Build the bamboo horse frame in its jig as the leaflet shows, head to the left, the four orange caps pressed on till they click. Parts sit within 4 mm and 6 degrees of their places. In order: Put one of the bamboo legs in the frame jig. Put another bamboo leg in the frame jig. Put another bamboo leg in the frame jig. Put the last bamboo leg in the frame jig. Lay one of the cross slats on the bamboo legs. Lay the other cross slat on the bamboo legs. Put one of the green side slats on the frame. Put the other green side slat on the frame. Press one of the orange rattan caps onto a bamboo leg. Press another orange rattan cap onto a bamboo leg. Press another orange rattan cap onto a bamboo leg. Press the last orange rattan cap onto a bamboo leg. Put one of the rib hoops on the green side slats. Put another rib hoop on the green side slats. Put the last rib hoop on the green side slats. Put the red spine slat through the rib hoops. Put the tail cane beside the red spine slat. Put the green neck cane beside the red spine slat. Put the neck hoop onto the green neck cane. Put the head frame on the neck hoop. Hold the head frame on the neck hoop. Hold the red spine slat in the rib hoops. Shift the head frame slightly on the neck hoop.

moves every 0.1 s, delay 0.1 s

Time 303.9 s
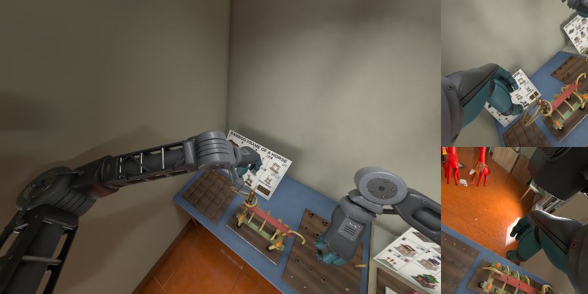C550 R576627266500600501438501421034t515522625i524571626m506571626r490540566e639582216 L525612314509600499421506438039t515480624i524427625m507426625r490460566e413584287

hold
hold
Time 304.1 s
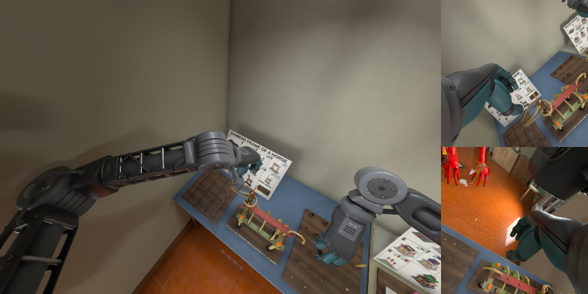C550 R576627266500600501438501421034t515522625i524571626m506571626r490540566e639582216 L525612314509600499421506438039t515480624i524427625m507426625r490460566e413584287

done
